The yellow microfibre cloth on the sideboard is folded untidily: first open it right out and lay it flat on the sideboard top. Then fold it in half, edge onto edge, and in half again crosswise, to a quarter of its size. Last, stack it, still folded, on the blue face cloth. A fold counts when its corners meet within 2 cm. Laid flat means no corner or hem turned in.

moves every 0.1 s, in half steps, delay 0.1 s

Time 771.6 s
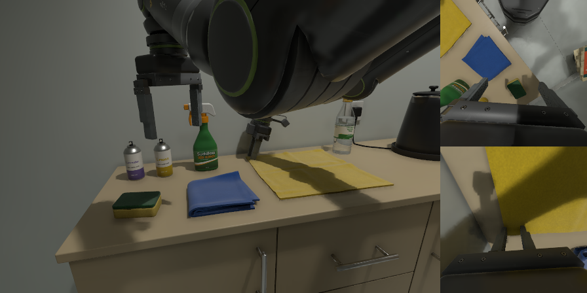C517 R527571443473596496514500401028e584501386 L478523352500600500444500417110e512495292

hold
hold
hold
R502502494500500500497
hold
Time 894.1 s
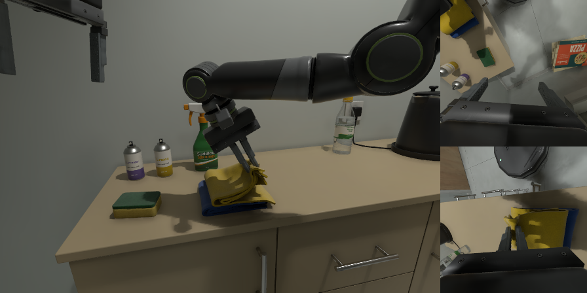C517 R517550366545589508412546486009e561496334 L443498332485599496462491408110e494470280

hold
hold
R495500496500500503500
R486500495
R484502495499500504500
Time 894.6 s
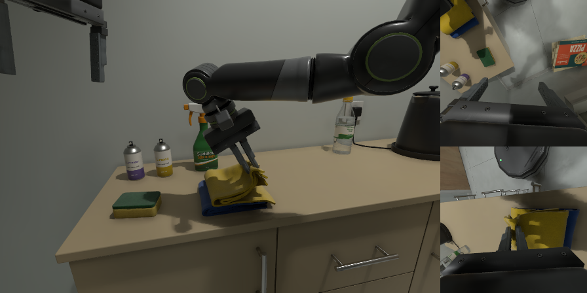C517 R516550366544590508412545486009e560495334 L443498332485599496462491408110e494470280

R484504495499500504500
R488506496
R494506495
R500504497
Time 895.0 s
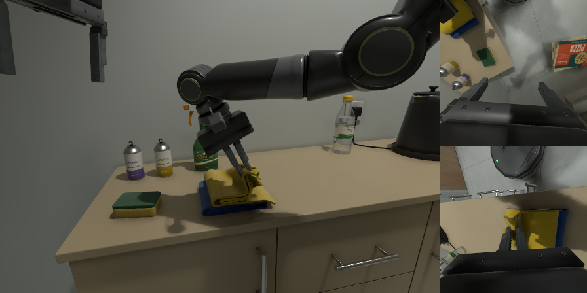C517 R512552366542590508411543486009e558494335 L443498332485599496462491408110e494470280

R501500498
hold
hold
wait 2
R497482498500500507500
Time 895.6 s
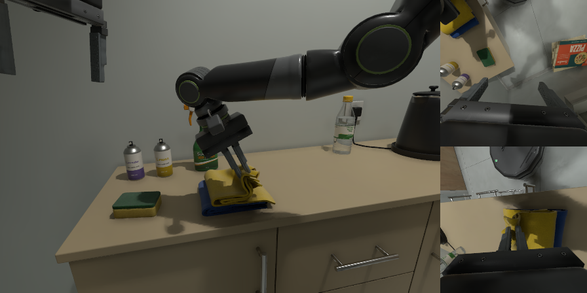C517 R512552365542590507411543486009e557494335 L443498332485599496462491408110e494470280

R487464498498500513500
R478454496497500518500
R469450495496500519500
R463452493496500522500
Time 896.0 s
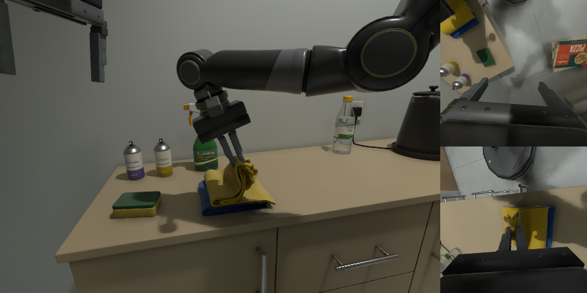C517 R507543365530595505406531485009e559495334 L443497332485599496462491408110e494470280

R459456495496500522500
R456466495496500522500
R456476495496500522500
R462488495497500518500
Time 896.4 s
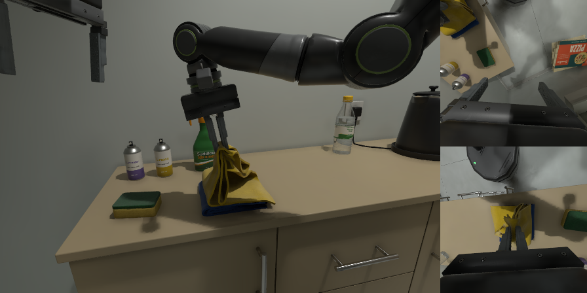C517 R497536364514599502402514485009e557493335 L443498332485599496462491408110e494470280

R466498495497500510500
R476506495499500504500
R488508496500500503500
R498510496
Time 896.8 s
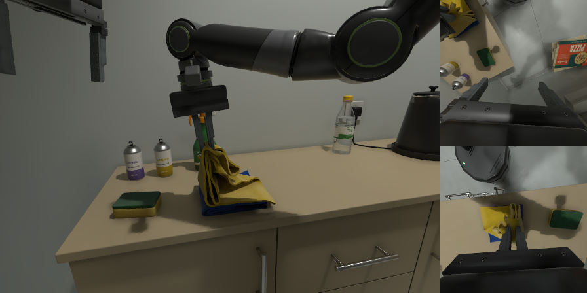C517 R491537363509600502402509484009e555491336 L443498332485599496462491408110e494470280

R510510497
R524506500501500496500
R535502503502500494500
R540502502503500490500
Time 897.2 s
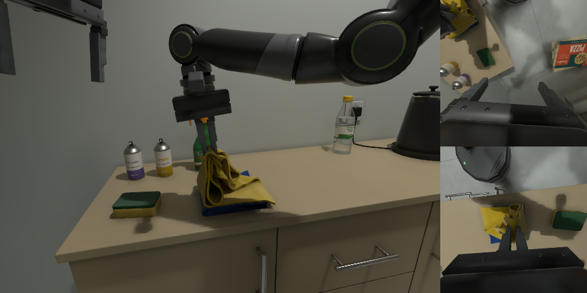C517 R495539364511599502402512485009e557493335 L443498332485599496462491408110e494470280

R543502502502500487500
R542504501502500487500
R538506503502500487500
R533508502502500484500
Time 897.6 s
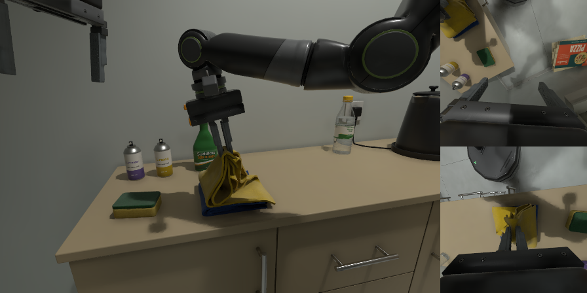C517 R504540364521598504404521485009e560496334 L443498332485599496462491408110e494470280

R530512502503500482500
R528516503503500482500
R526520502503500485500
R524522500502500487500
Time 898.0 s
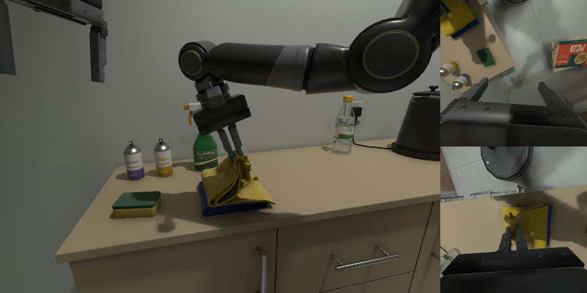C517 R509544365533594506407534486009e560495334 L443498332485599496462491408110e494470280

R523524499502500487500
R522524501502500487500
R517522500504498488500
R510512500503498492500
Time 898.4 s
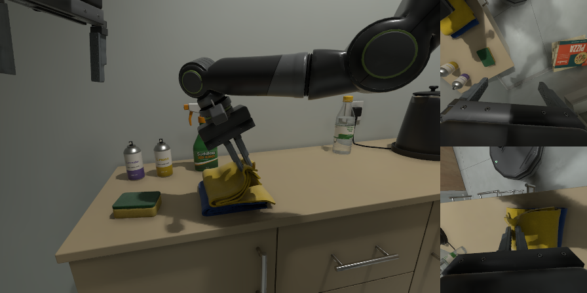C517 R514550366543590508411543486009e559495334 L443498332485599496462491408110e494470280

hold
R503498500
hold
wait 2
R492484497498500506500
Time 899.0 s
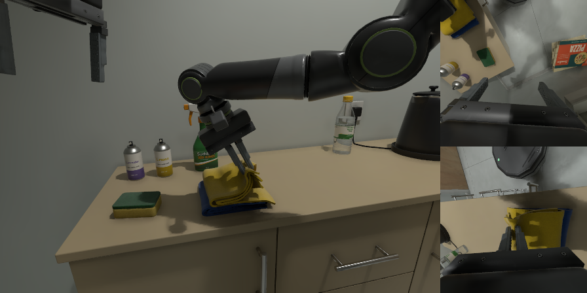C517 R514550366543590508411544486009e559495334 L443498332485599496462491408110e494470280

R484472495496500512500
R478466494498500516500
R473464493498500516500
R469464492496500519500
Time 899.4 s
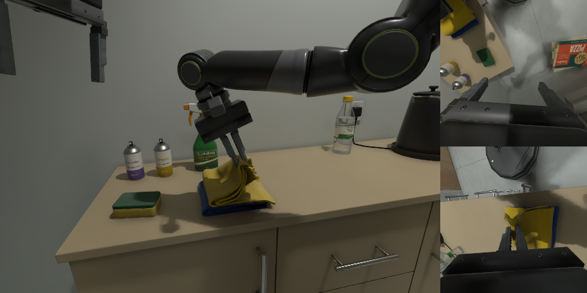C517 R509544365533594506407534485009e559495334 L443498332485599496462491408110e494470280

R464468491496500522500
R461474492497500520500
R461480492497500518500
R466488492497500515500
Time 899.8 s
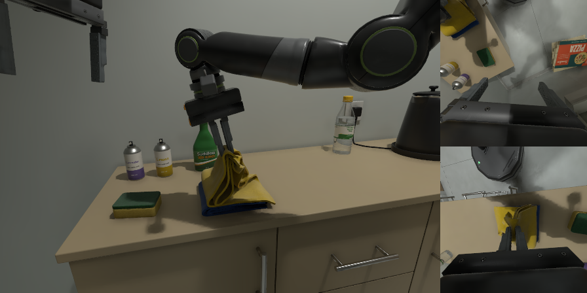C517 R500538364519598504403519484009e558494334 L443498332485599496462491408110e494470280

R473494493497500510500
R485496494
R495498496500500503500
hold
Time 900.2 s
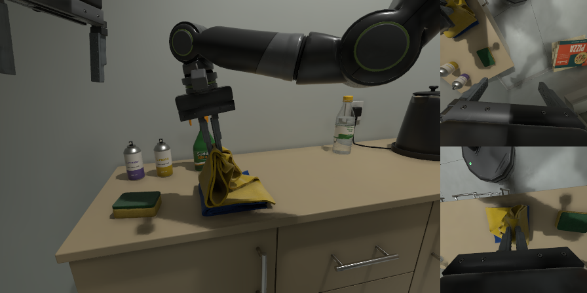C517 R496538363514599503402514484008e556493334 L443498332485599496462491408110e494470280

hold
hold
hold
R509488504
R517480510
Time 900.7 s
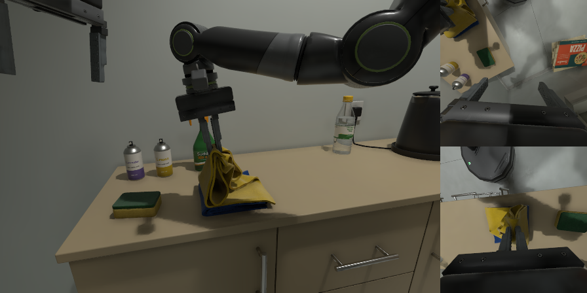C517 R496537363514599503402514484008e557493335 L443498332485599496462491408110e494470280

R524478515499500502500
R527480517499500504500
R529484518499500504500
R527488517499500504500
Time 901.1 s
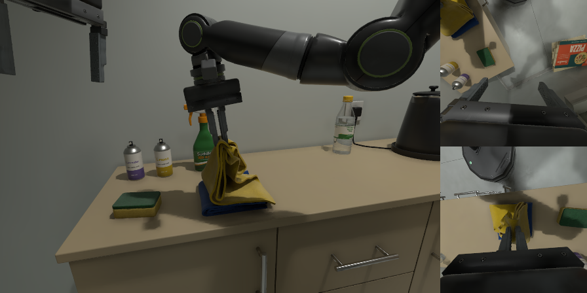C517 R501533367512599502402512484008e561496337 L443498332485599496462491408110e494470280

R517492510
hold
R501498498
hold
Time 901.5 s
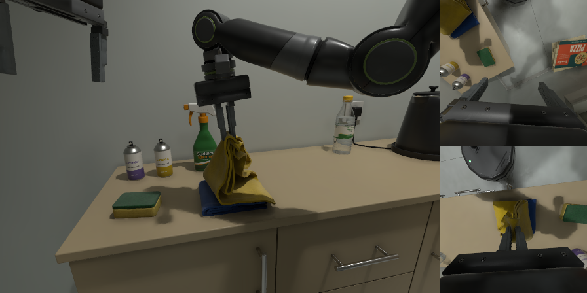C517 R504532369510599502402510484008e563497338 L443498332485599496462491408110e494470280

hold
hold
hold
hold
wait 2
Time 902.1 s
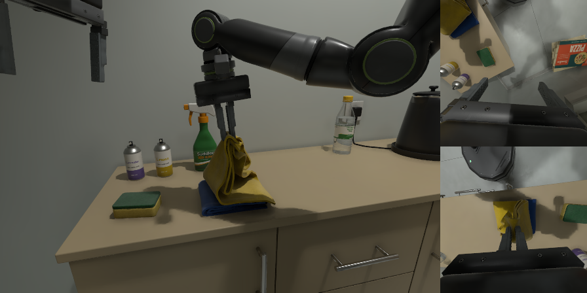C517 R504532369510599502402511484008e563497338 L443498332485599496462491408110e494470280

hold
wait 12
R488504496
R475512494
R469516492
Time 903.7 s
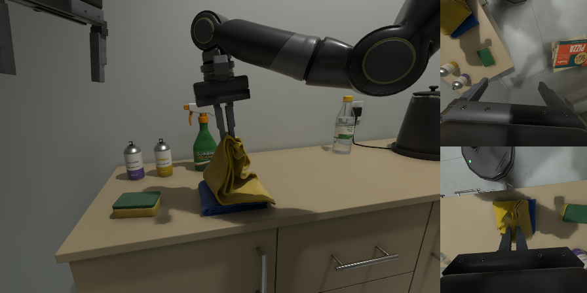C517 R501533368510599502402511484008e561495338 L443497332485599496462491408110e494470280

R470518490
R476518492
R488516496500500500500
R506510499501500498500
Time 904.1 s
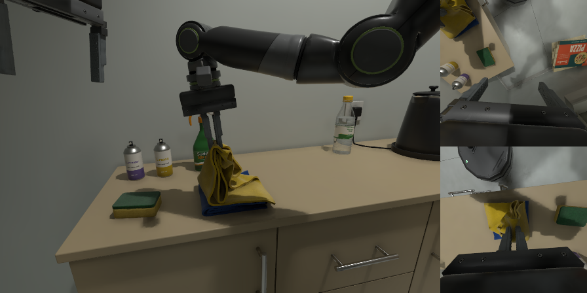C517 R495538367511599502402511484008e557492338 L443498332485599496462491408110e494470280

R522504501502500494500
R530502500503500490500
R533500499502500487500
R533504499502500487500
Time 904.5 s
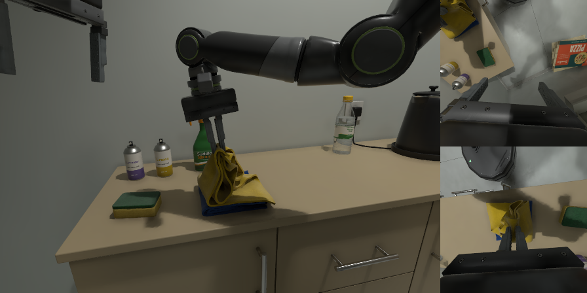C517 R500539367517599503403517484008e558494337 L443498332485599496462491408110e494470280

R528506498502500487500
R518502499
R508498499500500497497
R504498498
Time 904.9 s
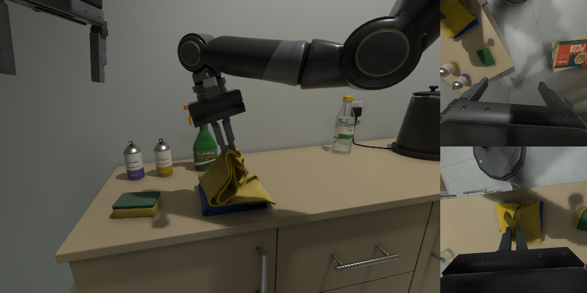C517 R504540368524597504404524485008e559494337 L443498332485599496462491408110e494470280

hold
hold
hold
hold
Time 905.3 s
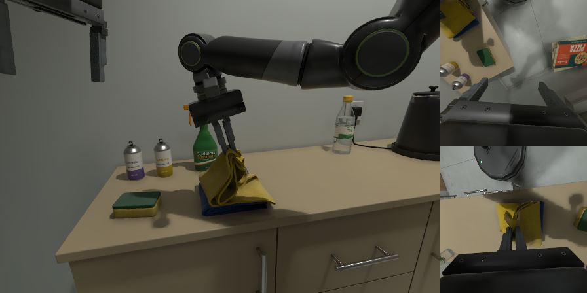C517 R504540367524597504404524485007e559494337 L443498332485599496462491408110e494470280

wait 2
R511500498505512496500
R521502498510526493500
R528506498511530491500
R530512497513530489500
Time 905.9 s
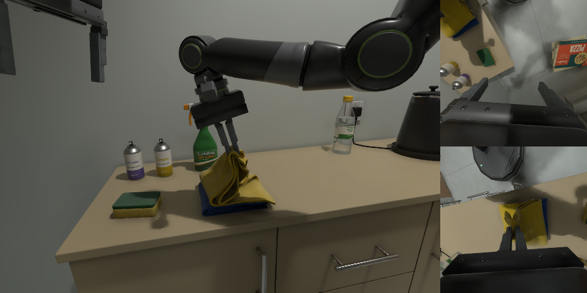C517 R508541367529596505404529501007e560495336 L443498332485599496462491408110e494470280

R528516498511528488500
R527518497509522487500
R526520499507510488500
R522522496501498491500
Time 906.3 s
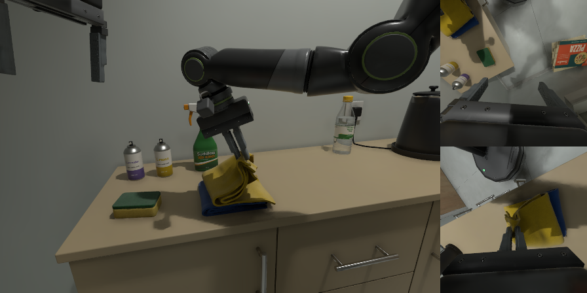C517 R513545367539592507409537517006e560496335 L443498332485599496462491408110e494470280

R518522496497488490500
R512520497493482490500
R507510498495486494500
hold
